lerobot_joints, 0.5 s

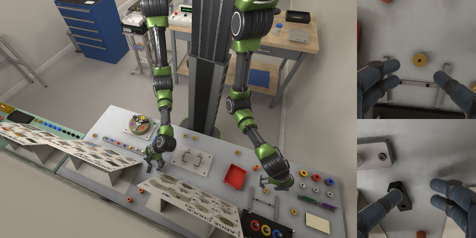R joints -34 25 60 -42 -92 -58, 592 12 877, 26 3 -97, -14 99 -1, 34, tips 0 -27 146, 12 25 146, -12 25 146. L joints 40 11 92 -34 -81 -122, 412 582 931, 0 0 -100, -17 99 0, 42, tips 0 30 146, 12 -29 147, -12 -29 147. Torso joints 741. Base. Camera 798 337 1808, -48 -32 -81, -50 86 -4
{"right_j1.pos": -33.6, "right_j2.pos": 25.0, "right_j3.pos": 60.3, "right_j4.pos": -42.0, "right_j5.pos": -92.1, "right_j6.pos": -57.8, "right_grip.pos": 27, "right_thumb_x.pos": 0.0, "right_thumb_y.pos": -26.5, "right_thumb_z.pos": 145.6, "right_index_x.pos": 11.5, "right_index_y.pos": 24.9, "right_index_z.pos": 146.3, "right_middle_x.pos": -11.5, "right_middle_y.pos": 24.7, "right_middle_z.pos": 146.3, "left_j1.pos": 40.5, "left_j2.pos": 10.5, "left_j3.pos": 91.6, "left_j4.pos": -33.8, "left_j5.pos": -80.7, "left_j6.pos": -121.7, "left_grip.pos": 33, "left_thumb_x.pos": 0.0, "left_thumb_y.pos": 30.3, "left_thumb_z.pos": 145.6, "left_index_x.pos": 11.5, "left_index_y.pos": -28.7, "left_index_z.pos": 146.5, "left_middle_x.pos": -11.5, "left_middle_y.pos": -28.6, "left_middle_z.pos": 146.8, "t1.pos": 741.3, "forward.pos": 0.0, "left.pos": 0.0, "turn_left.pos": 0.0}

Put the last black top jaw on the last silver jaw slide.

{"right_j1.pos": -35.2, "right_j2.pos": 24.2, "right_j3.pos": 61.4, "right_j4.pos": -41.6, "right_j5.pos": -93.4, "right_j6.pos": -56.9, "right_grip.pos": 26, "right_thumb_x.pos": 0.0, "right_thumb_y.pos": -25.7, "right_thumb_z.pos": 145.6, "right_index_x.pos": 11.5, "right_index_y.pos": 24.6, "right_index_z.pos": 146.2, "right_middle_x.pos": -11.5, "right_middle_y.pos": 24.4, "right_middle_z.pos": 146.2, "left_j1.pos": 40.5, "left_j2.pos": 10.6, "left_j3.pos": 91.6, "left_j4.pos": -33.8, "left_j5.pos": -80.7, "left_j6.pos": -121.7, "left_grip.pos": 33, "left_thumb_x.pos": 0.0, "left_thumb_y.pos": 30.3, "left_thumb_z.pos": 145.6, "left_index_x.pos": 11.5, "left_index_y.pos": -28.8, "left_index_z.pos": 146.4, "left_middle_x.pos": -11.5, "left_middle_y.pos": -28.7, "left_middle_z.pos": 146.7, "t1.pos": 741.2, "forward.pos": 0.1, "left.pos": 0.0, "turn_left.pos": 0.0}
